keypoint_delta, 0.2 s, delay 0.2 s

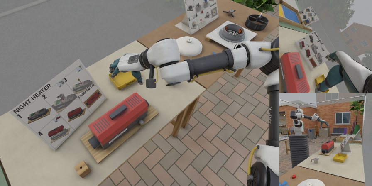R -57 516 456, -14 97 22, -96 -19 21, 96, tips 15 -12 123, 21 106 124, 4 106 125, -13 107 122, -28 104 102. Base. Camera 931, -1 80 60, 100 1 0

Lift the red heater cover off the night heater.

R514526539492498527495483526 B500500500
